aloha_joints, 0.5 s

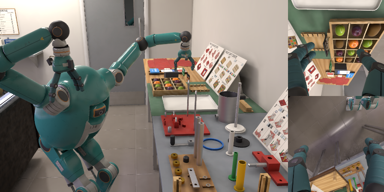R joints 70 135 1 109 144 -113 -55, 288 -350 307, 0 0 -100, 0 100 0, 126, tips 0 -75 146, 12 74 147, -12 74 147. L joints 42 126 -14 74 -76 101 -165, 392 650 200, -13 30 -95, -89 -46 -2, 97, tips 0 58 146, 12 -57 147, -12 -56 147. Torso joints 334. Base. Camera 1023 -1050 629, -46 82 -33, 88 48 -2
[0.734, 2.193, -0.239, 1.299, -1.334, 1.765, -2.873, 0.77, 0.000, 0.058, 0.146, 0.012, -0.057, 0.147, -0.012, -0.056, 0.147, 1.217, 2.354, 0.016, 1.899, 2.507, -1.966, -0.962, 1.00, 0.000, -0.075, 0.146, 0.012, 0.074, 0.147, -0.012, 0.074, 0.147, 0.334, 0.000, 0.000, 0.000]

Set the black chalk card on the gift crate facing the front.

[1.182, 2.353, -0.550, 1.640, -1.004, 1.752, -2.675, 0.79, 0.000, 0.059, 0.146, 0.012, -0.058, 0.147, -0.012, -0.058, 0.147, 1.217, 2.355, 0.018, 1.896, 2.507, -1.967, -0.963, 1.00, 0.000, -0.075, 0.146, 0.012, 0.074, 0.147, -0.012, 0.074, 0.147, 0.334, 0.000, 0.000, 0.000]
